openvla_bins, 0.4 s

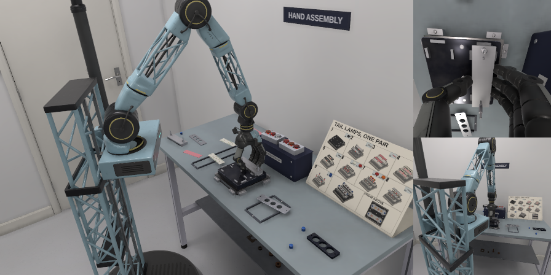R 196 120 1628, 11 88 46, 85 -32 41, 39, tips 0 -32 175, 30 30 178, 0 30 178, -30 30 178. Base. Camera 936, -10 -88 -46

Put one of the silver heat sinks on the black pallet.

128 129 129 128 128 128 66 128 113 132 128 136 130 128 136 130 128 136 130 128 128 128
